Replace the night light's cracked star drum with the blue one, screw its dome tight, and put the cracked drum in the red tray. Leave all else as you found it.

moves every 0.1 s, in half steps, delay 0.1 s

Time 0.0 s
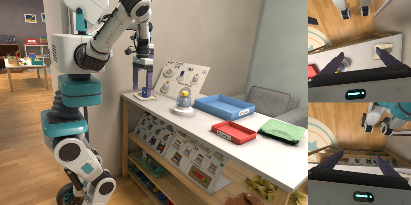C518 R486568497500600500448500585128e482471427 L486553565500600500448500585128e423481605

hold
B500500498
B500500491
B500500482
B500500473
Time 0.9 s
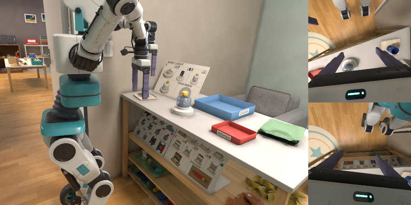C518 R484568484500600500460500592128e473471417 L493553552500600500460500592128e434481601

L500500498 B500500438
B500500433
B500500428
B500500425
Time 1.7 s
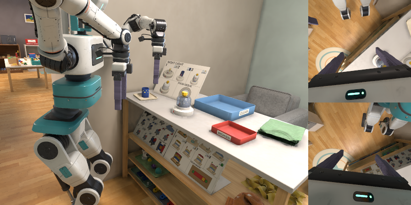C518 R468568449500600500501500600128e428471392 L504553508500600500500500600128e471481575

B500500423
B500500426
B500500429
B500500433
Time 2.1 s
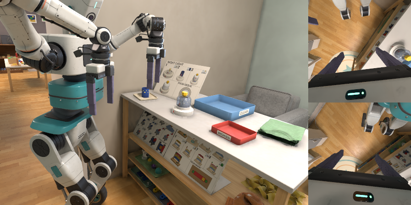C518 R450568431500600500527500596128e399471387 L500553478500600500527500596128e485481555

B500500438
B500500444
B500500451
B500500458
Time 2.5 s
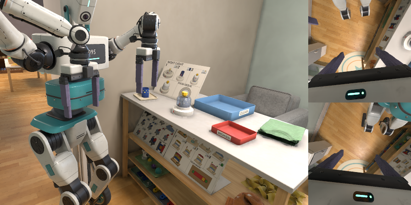C518 R435568422500600500545500589128e376471388 L493553459500600500545500590128e493481536

B500500466
R502500500 L502500500 B500500474
B500500483
R502500502 L502500502 B500500491
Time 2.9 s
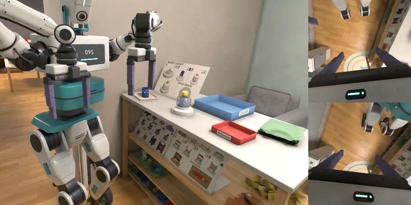C518 R427568419500600500553500585128e364471391 L489553450500600500553500585128e496481525

B503500498
B509500500
B519500500
B528500500
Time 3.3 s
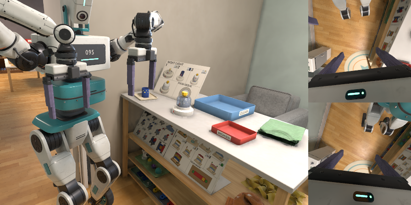C518 R428568417500600500554500584128e364471391 L490553448500600500554500584128e497481523

B537500500
B544500499
B551500499
B557500499
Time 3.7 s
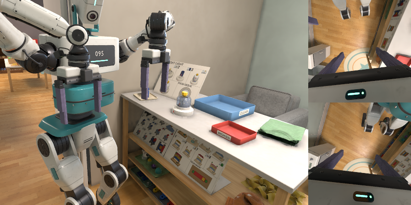C518 R440568409500600500554500584128e377471382 L502553439500600500554500584128e511481514

B561500499
B564500499
B566500500
B567500500
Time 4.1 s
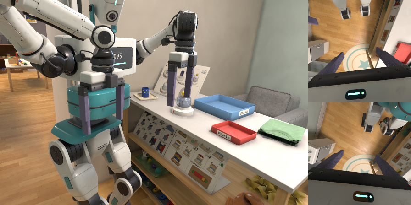C518 R463568394500600500554500584128e399471368 L525553424500600500554500584128e533481499

B566500499
B564500499
B561500499
B557500499
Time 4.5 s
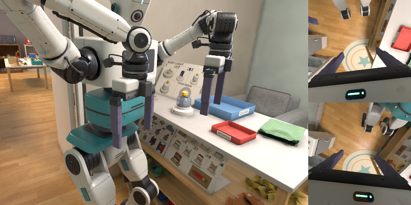C518 R491568376500600500554500584128e424471352 L553553406500600500554500584128e558481483

B551500500
B544500500
B537500499
B529500499
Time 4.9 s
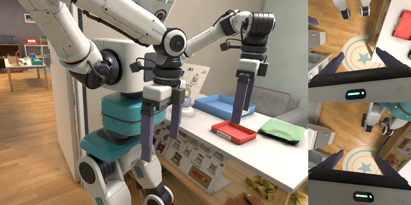C518 R509568364500600500555500584128e443471339 L571554394500600500554500584128e578481470

B520500500
B511500500
B503500502
B500500506
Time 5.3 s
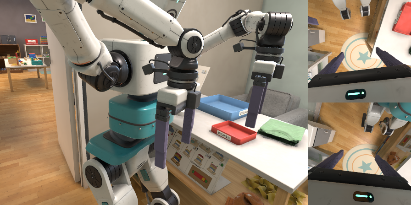C518 R516568360500600500555500584128e451471334 L578554390500600500555500584128e586481464

B499500513
B500500521
R502500500 B501500529
L502500502 B501500536
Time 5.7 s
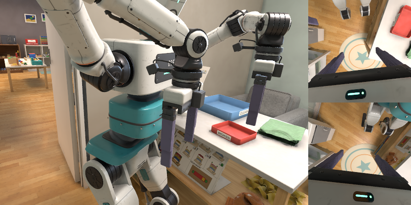C518 R520568362500600500550500586128e456471333 L580553395500600500550500586128e585481468

B500500542
B500500549
B500500555
R502500500 B500500560
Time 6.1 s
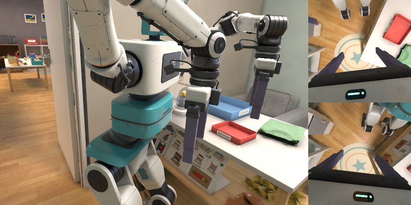C518 R530568367500600500540500592128e471471330 L586553407500600500540500592128e582481482

B500500564
B500500568
L500500502 B500500572
B500500576
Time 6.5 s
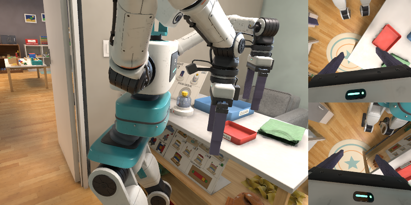C518 R547568379500600500518500598128e495471330 L593553431500600500518500598128e573481501

B500500578
L500500500 B500500580
B500500581
B500500581
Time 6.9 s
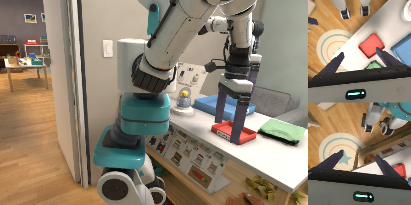C518 R562568397500600500493500600128e523471336 L593553458500600500493500600128e558481521

B500500580
B500500579
B500500578
B500500575
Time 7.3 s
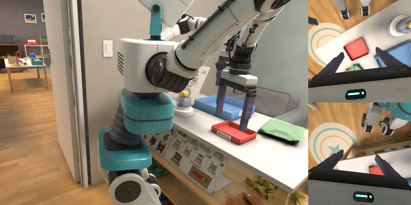C518 R572568418500600500469500595128e550471350 L587553485500600500469500595128e537481537

B500500572
B500500568
B500500564
B500500559
